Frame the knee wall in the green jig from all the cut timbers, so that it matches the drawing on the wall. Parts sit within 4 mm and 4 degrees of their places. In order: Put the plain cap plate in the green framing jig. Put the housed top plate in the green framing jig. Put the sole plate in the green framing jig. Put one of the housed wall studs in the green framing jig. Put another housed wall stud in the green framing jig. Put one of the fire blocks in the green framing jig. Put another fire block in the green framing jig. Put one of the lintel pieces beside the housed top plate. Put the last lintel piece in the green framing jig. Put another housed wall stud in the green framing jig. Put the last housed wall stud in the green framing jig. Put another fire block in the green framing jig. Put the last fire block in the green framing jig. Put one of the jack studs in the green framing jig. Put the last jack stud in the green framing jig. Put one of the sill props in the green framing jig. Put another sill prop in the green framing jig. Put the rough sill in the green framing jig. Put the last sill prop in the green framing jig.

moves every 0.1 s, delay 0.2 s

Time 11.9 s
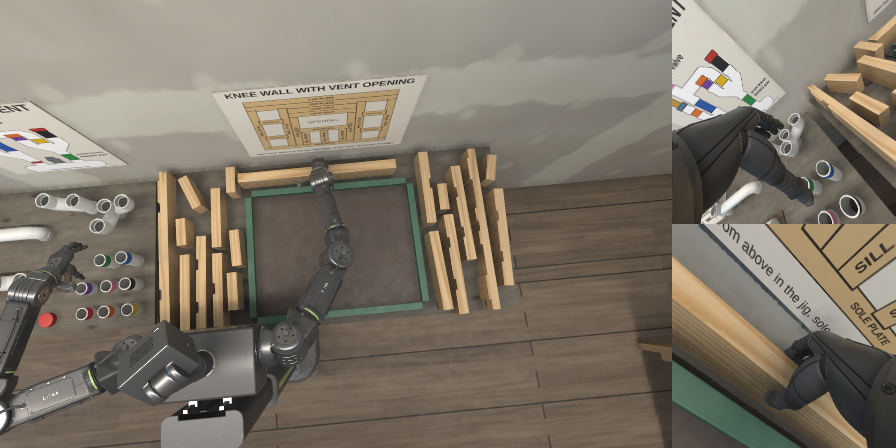C578 R482852375501600500490500600038t513514605i518564606m504565606r490564602l477564592e501793281 L302787277500600500510500401081t513510603i518411604m503410605r489410602l476412586e298736179

Rt500505500l501500500
Rt500508498i500494499m500497499r500499500l500499500
Rt502521494i500486497m500493498r500497499
Rt503533487i499479495m500489497r500495499l500497500
Rt504535485i499478494m500489497r500495499l500496500
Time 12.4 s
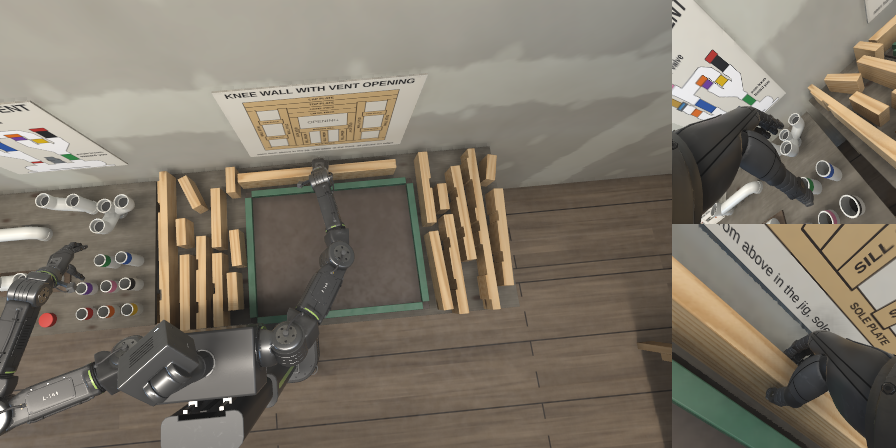C578 R482852375501600500490500600033t513518604i518564605m504565605r490565602l477564592e502793281 L302786277500600500510500401081t513510603i518411604m503410605r489410602l476412586e298736179

Rt504535485i499478494m500488497
Rt504535485r500495499
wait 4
R501498499
R501495498500499501500
R502489498500498501500
R502478499500497500500
R502465500501496500500e511485502
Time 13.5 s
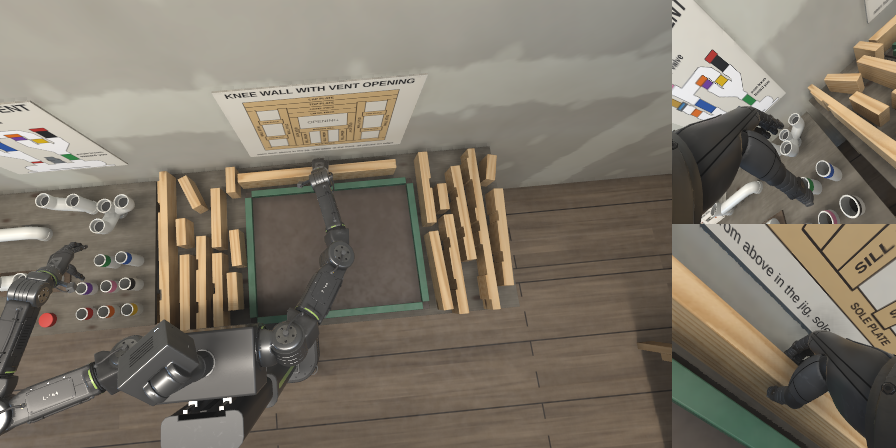C578 R482852375500600500489500599032t513519604i517563605m503564605r489564602l476563592e502793280 L302787277500600500510500401081t513510603i518411604m503410605r489410602l476412586e298736179

R500451499
R499440498t500536484i500477493r501496500l500497500
R499437498
R499441499
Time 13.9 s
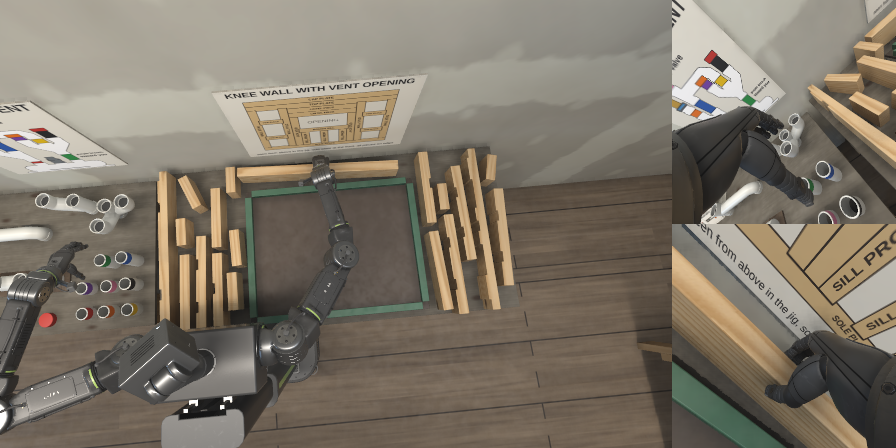C578 R482841375501600500485500599032t516519604i516564606m503563605r489562601l477561592e507788280 L302786277500600500510500401081t513510603i518411604m503410605r489410602l476412586e298736178

R499453499
R500464499
R500477499t499536484r500496499l501497500
hold
